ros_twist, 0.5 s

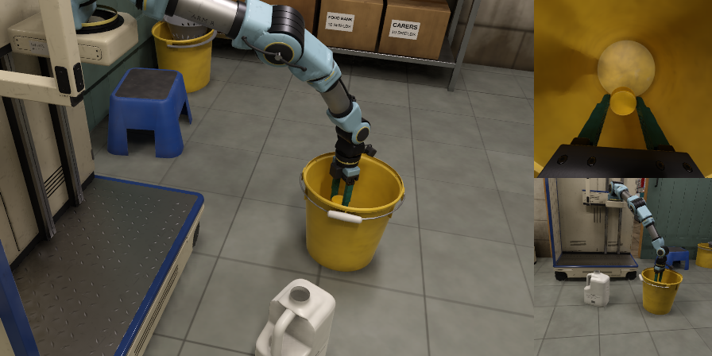R 426 -683 183, 0 1 -100, -81 -59 0, 47. Camera -718 -653 1041, 81 13 -58, 20 -98 6

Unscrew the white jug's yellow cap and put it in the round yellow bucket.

twist: {linear: {x: 0.000, y: 0.001, z: -0.078}, angular: {x: 0.00, y: 0.00, z: 0.00}}
gripper: {position: 0.037}
